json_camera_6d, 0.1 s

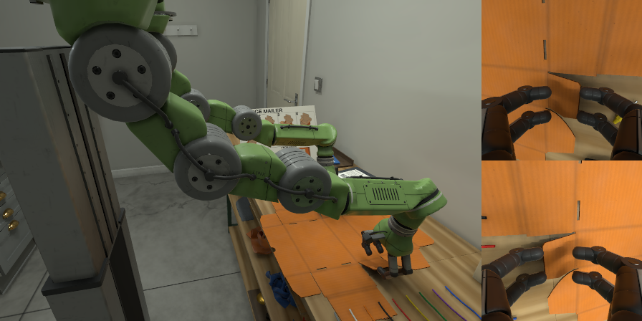R 381 278 738, -4 78 63, -21 -62 76, 35, tips 18 -30 130, 18 21 129, -18 21 129, -18 -29 129. L 318 161 993, 7 98 18, -21 -16 96, 34, tips 18 29 130, 18 -21 129, -18 -21 129, -18 29 130. Base. Camera 1464, -2 -91 -42
{"right": {"position": [0.381, 0.278, 0.738], "rotation": [-0.976, 0.105, -0.191, -0.215, -0.619, 0.755], "gripper": 0.035, "thumb": [0.018, -0.030, 0.130], "index": [0.018, 0.021, 0.129], "middle": [-0.018, 0.021, 0.129], "ring": [-0.018, -0.029, 0.129]}, "left": {"position": [0.318, 0.161, 0.993], "rotation": [-0.975, 0.110, -0.195, -0.212, -0.165, 0.963], "gripper": 0.034, "thumb": [0.018, 0.029, 0.130], "index": [0.018, -0.021, 0.129], "middle": [-0.018, -0.021, 0.129], "ring": [-0.018, 0.029, 0.130]}, "base": [0.000, 0.000, 0.000]}

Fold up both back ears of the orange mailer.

{"right": {"position": [0.380, 0.278, 0.742], "rotation": [-0.974, 0.110, -0.198, -0.222, -0.634, 0.741], "gripper": 0.036, "thumb": [0.018, -0.029, 0.130], "index": [0.018, 0.024, 0.130], "middle": [-0.018, 0.024, 0.130], "ring": [-0.018, -0.026, 0.130]}, "left": {"position": [0.319, 0.165, 0.991], "rotation": [-0.975, 0.108, -0.193, -0.208, -0.156, 0.966], "gripper": 0.036, "thumb": [0.018, 0.029, 0.131], "index": [0.018, -0.024, 0.130], "middle": [-0.018, -0.024, 0.130], "ring": [-0.018, 0.026, 0.131]}, "base": [0.000, 0.000, 0.000]}
